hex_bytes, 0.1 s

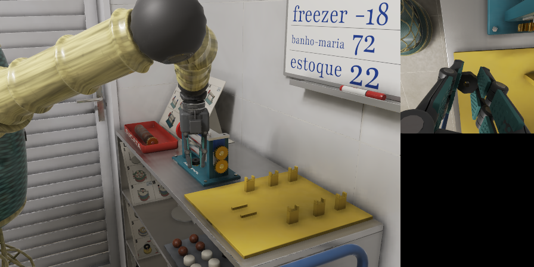R -21 419 1078, 1 100 0, 100 -1 9, 23. Base. Camera 546, -1 30 95, 100 2 0

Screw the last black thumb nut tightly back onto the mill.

8008046DB800800800DF5800800800
